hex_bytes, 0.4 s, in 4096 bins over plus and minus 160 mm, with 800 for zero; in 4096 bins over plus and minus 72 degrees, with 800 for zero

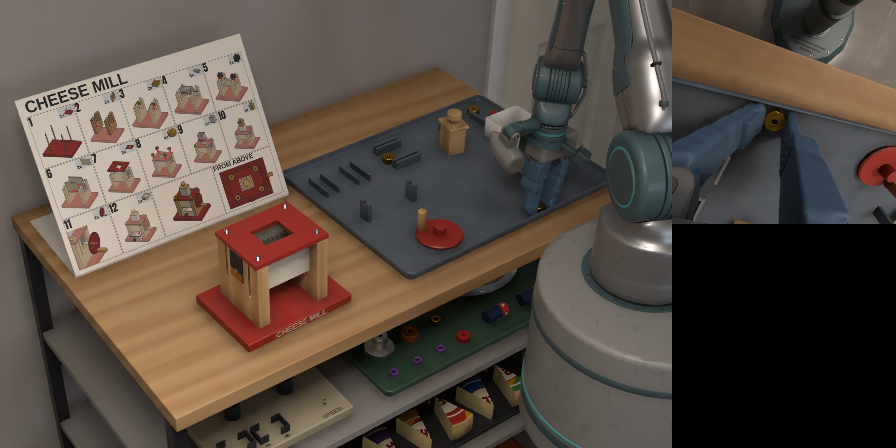R 358 1149 1631, -7 100 -5, -81 -9 -58, 25. Base. Camera 1165, 0 59 81, 100 -1 0

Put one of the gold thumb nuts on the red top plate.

7FE80B7CE800800800FFA800800800
